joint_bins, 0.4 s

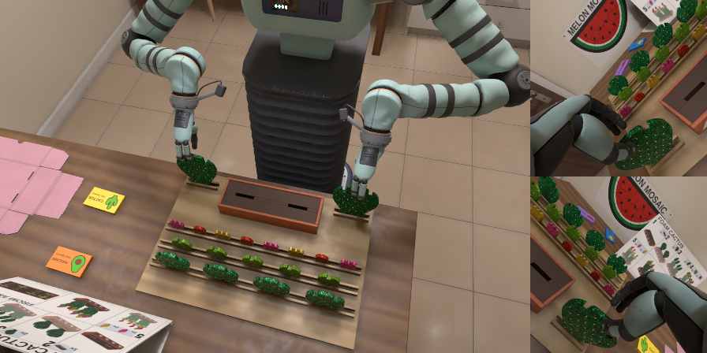R joints 17 45 -30 135 56 -110 88, 381 -201 166, 0 0 -100, 100 1 0, 20, tips 13 23 104, 18 56 105, 4 56 106. L joints 26 58 -44 135 53 -100 99, 378 206 152, 0 0 -100, -100 0 0, 21, tips 13 -23 104, 18 -56 105, 4 -57 105. Torso joints 321. Base. Camera 899 179 934, -53 -20 -83, -27 96 -6

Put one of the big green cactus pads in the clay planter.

128 128 128 128 128 128 128 64 128 128 128 128 128 128 128 128 128 123 125 124 121 115 138 123 35 128 124 128 128 133 128 128 131 128 128 128 128 128
